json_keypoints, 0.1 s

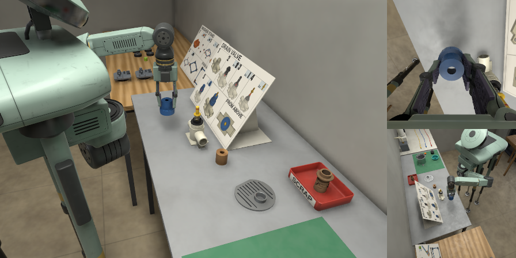R 530 156 119, 0 0 -100, 83 -55 0, 40. Base. Camera 58 -619 611, 51 65 -56, 80 -60 2
{"arm": {"points": [529.8, 155.8, 239.3, 505.1, 172.6, 119.3, 555.3, 139.3, 119.4]}, "base": [0.0, 0.0, 0.000]}

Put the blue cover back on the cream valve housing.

{"arm": {"points": [539.3, 134.1, 286.3, 516.3, 144.3, 166.5, 561.0, 124.3, 166.2]}, "base": [0.0, 0.2, 0.000]}
